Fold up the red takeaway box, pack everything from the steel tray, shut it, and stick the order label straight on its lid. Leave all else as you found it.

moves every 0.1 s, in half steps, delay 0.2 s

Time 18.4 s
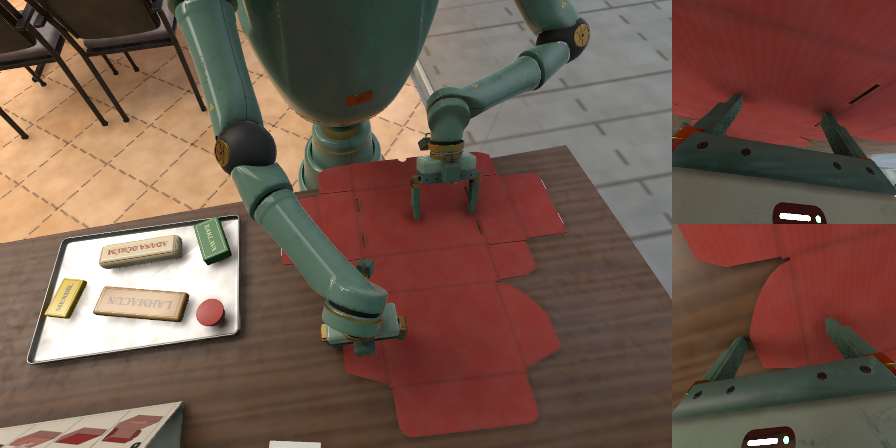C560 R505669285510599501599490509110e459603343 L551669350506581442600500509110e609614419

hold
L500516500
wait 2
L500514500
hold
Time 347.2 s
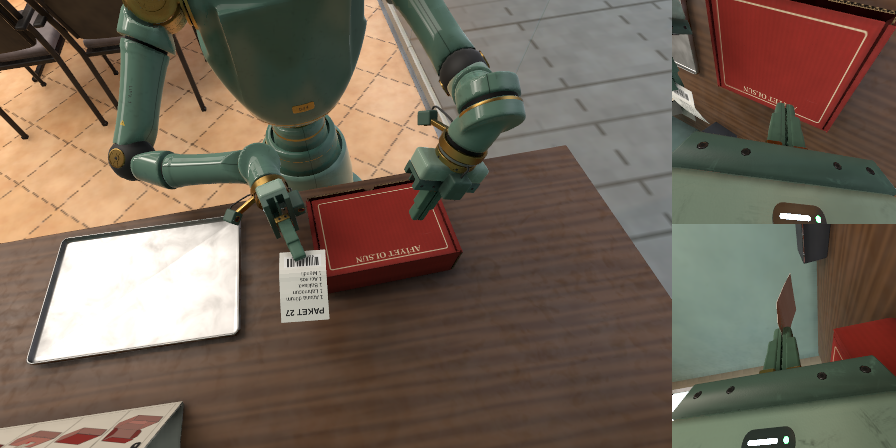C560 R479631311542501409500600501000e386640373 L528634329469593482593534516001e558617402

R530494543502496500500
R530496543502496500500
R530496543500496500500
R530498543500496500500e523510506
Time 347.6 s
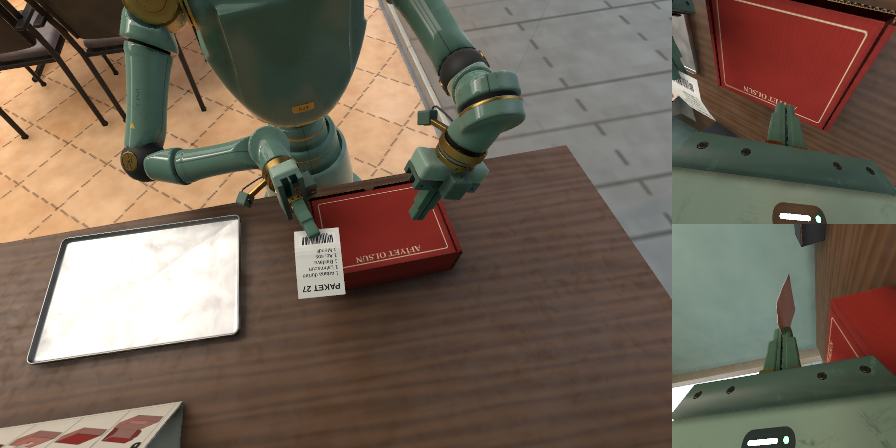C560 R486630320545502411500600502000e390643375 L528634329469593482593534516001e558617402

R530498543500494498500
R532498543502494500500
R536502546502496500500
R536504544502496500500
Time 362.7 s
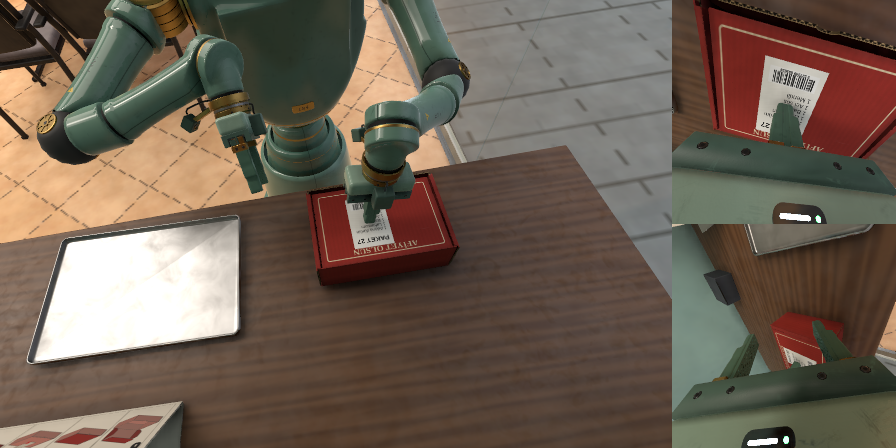C560 R457630344524573436489568573080e378609359 L508648337488599491598513515000e549621399

R485498494
R492498497 L500500502
hold
hold
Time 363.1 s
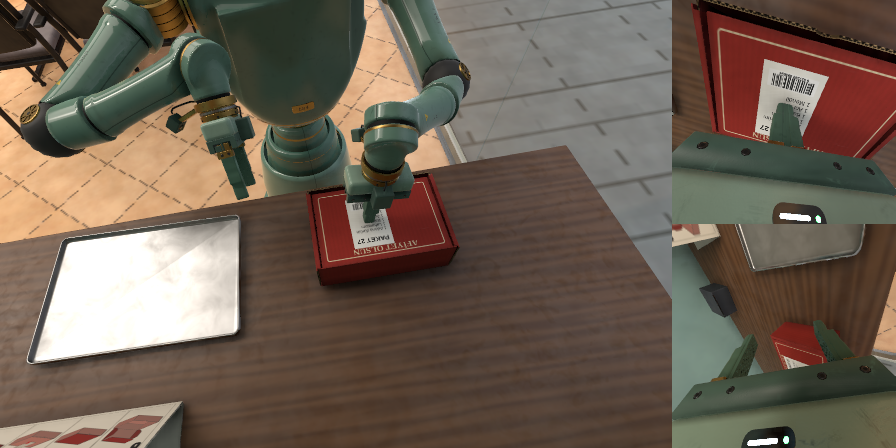C560 R452630343521578441489562578080e373606361 L508649337488599491598513515000e549622400

hold
L500500502
L500504502
L500506502
L500506500
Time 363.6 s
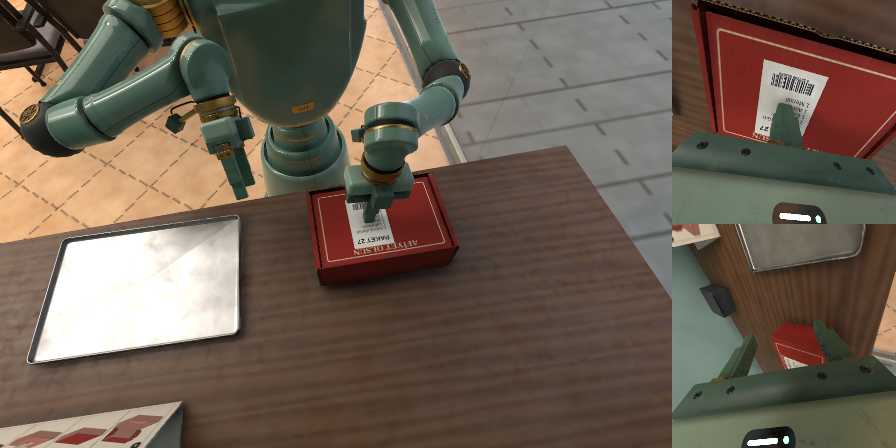C560 R452630343521578441489562577080e372606361 L508649338488599492598513515000e549622400

L500508500
L500506500
R500500500502500500500
hold
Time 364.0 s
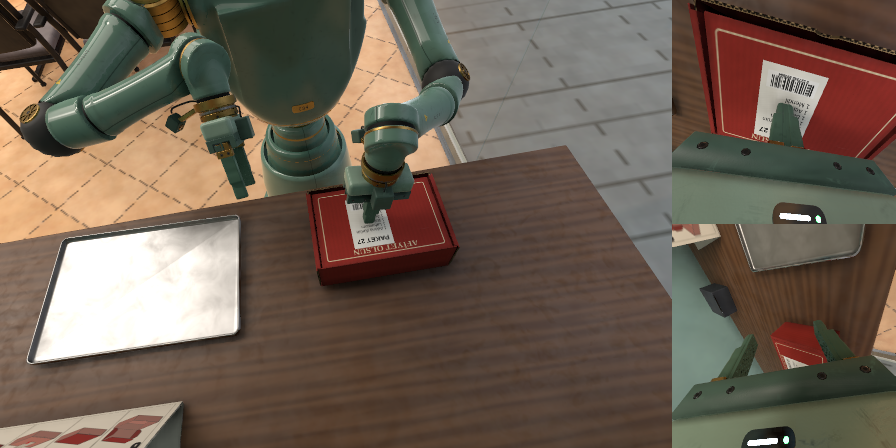C560 R452630343521578441489562577080e372606361 L508650338488599491598513515000e549622400

hold
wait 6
L500496500
L500492498
L498490500500502502500
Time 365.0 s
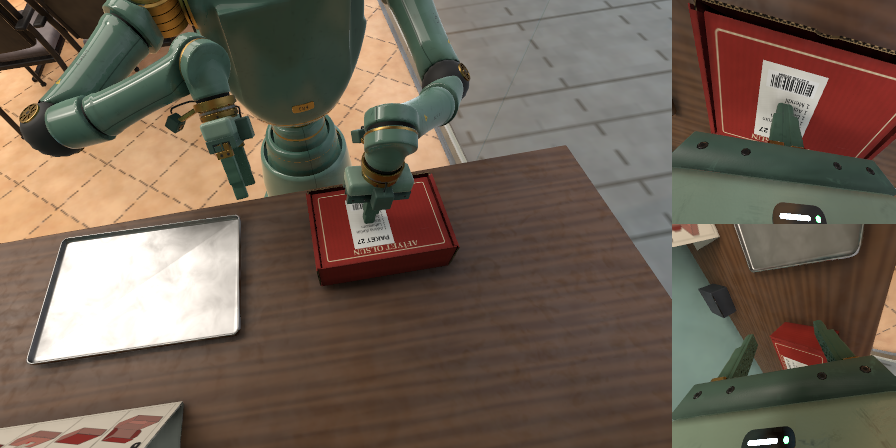C560 R452630343521578441489562578080e372606361 L508649338488599492598513515000e549622400

L497488504
L498492512
L499498520
L498500526
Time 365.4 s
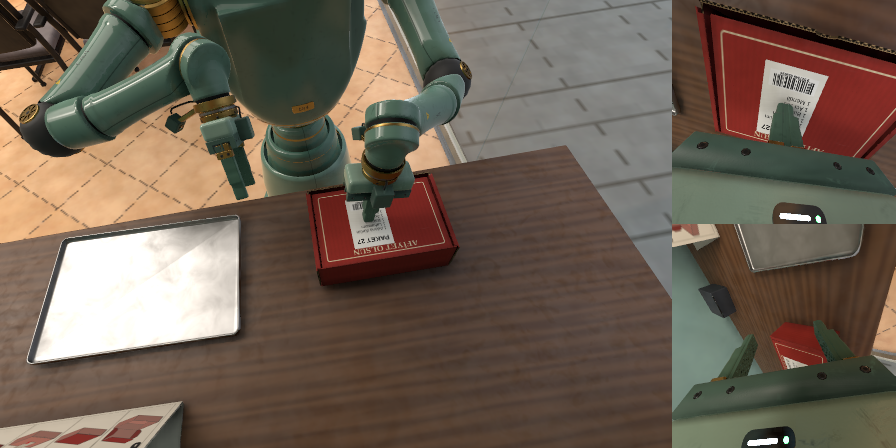C560 R452630343521578441489562578080e372605361 L508648338487599492598514514000e550621400

L496500528
L496502526
L496504524
L498506516
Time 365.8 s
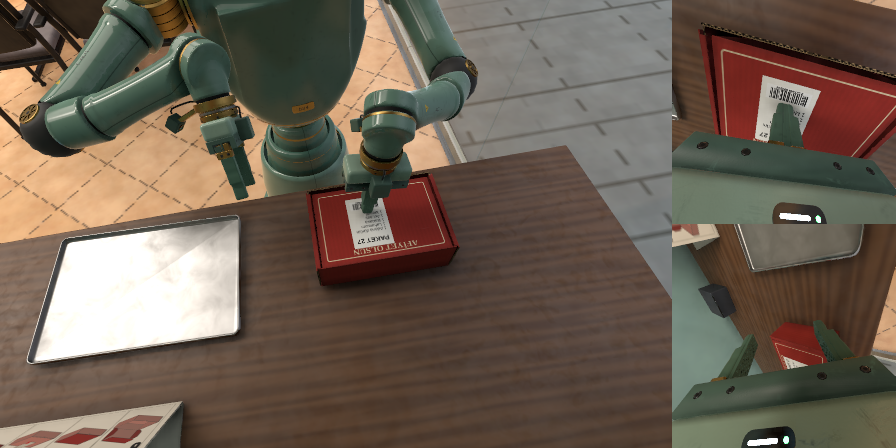C560 R452630343521578441489562578080e372606361 L507648344487599491598514514000e554622402

L499508510
L499506506
hold
hold
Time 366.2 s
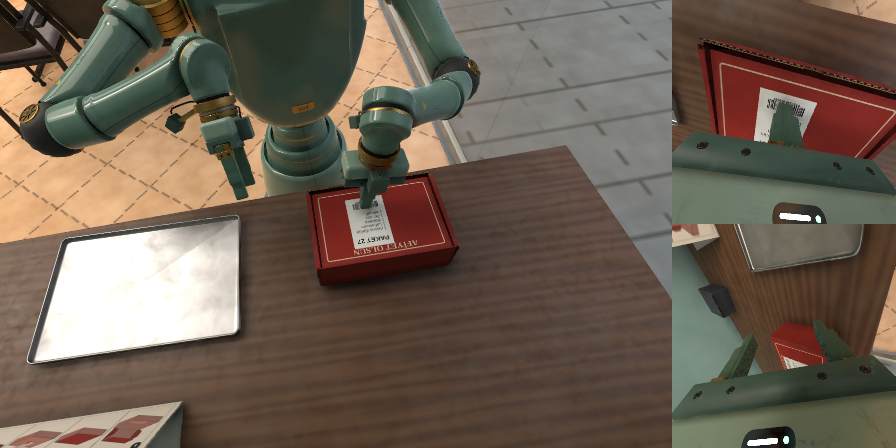C560 R452630343521578441489562578080e372606361 L507650346487599492598514514000e555623403

hold
L500500500
L500502500
L498506502
L500508502
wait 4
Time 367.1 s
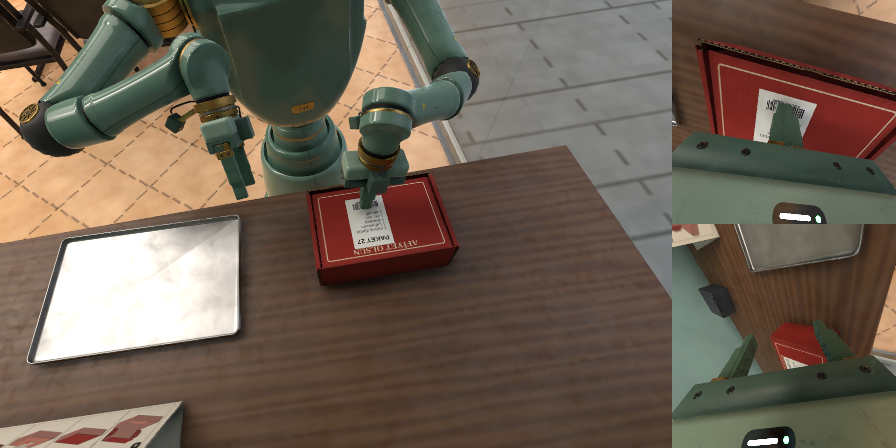C560 R452630343521578441489562578080e372606361 L507650346487599491598514514000e555623403

hold
hold
L498506502
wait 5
L500492502500500500500
L500484502
L502468500498498500500
L506456501498500500514
L514452504496508499512
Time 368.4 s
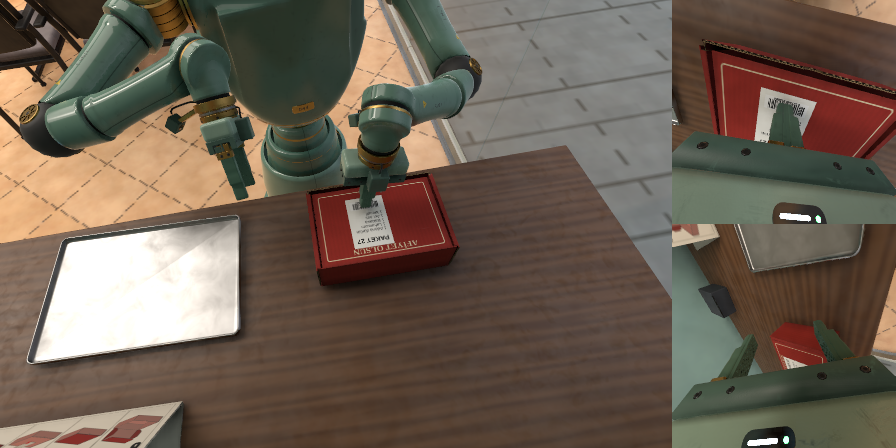C560 R452630343521578441489562578080e372606361 L507647346487599491598514515000e556620402

L521452507494516501525
L533454511494520501500e529484510
L544456515492522501512
L552462516492522501500
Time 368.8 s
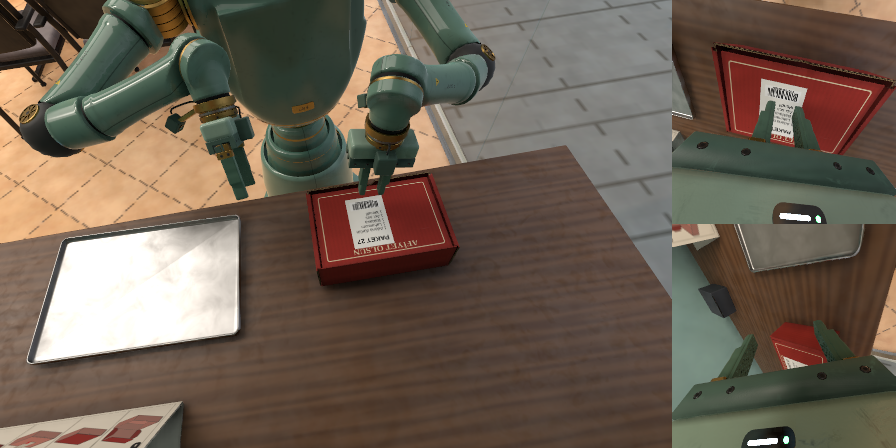C560 R452630343521578441489562578080e372606361 L511636347486598488599514504025e562615403

L558468517492522501512e550482530
L558474517492522501500
L558478515492522501506
L556482514492524499500
